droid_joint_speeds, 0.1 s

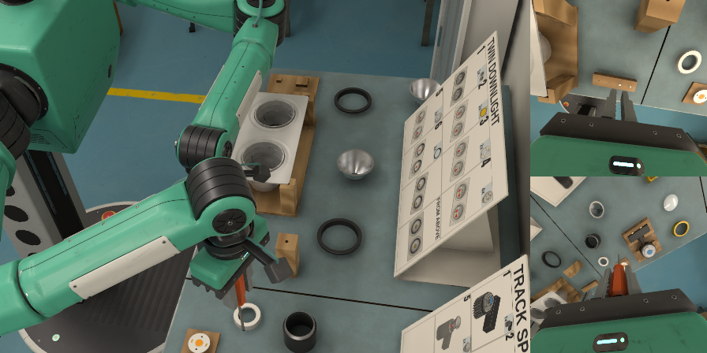R joints 106 69 -86 95 -82 107 -129, 551 -471 1063, 0 0 -100, -39 -92 0, 25. L joints 85 -12 -89 84 -96 91 -83, 442 -224 876, 0 0 -100, 1 -100 0, 9. Torso joints 554. Base. Camera 738 -957 1868, -18 65 -74, 98 19 -6

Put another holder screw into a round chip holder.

[0.00, 0.00, 0.00, 0.00, 0.00, 0.00, 0.00, 1.00, -0.11, -0.04, -0.14, -0.11, -0.07, -0.07, 0.04, 0.91, 0.000, 0.000, 0.000, 0.00]
